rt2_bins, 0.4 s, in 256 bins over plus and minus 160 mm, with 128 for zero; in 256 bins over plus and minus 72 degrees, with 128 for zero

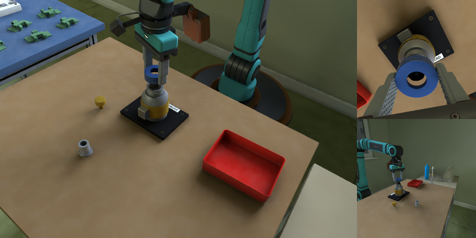R 700 0 153, 0 0 -100, -30 -95 0, 56. Camera 1126 356 563, -59 -38 -72, -60 80 7

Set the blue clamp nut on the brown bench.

0 121 85 141 136 117 56 149
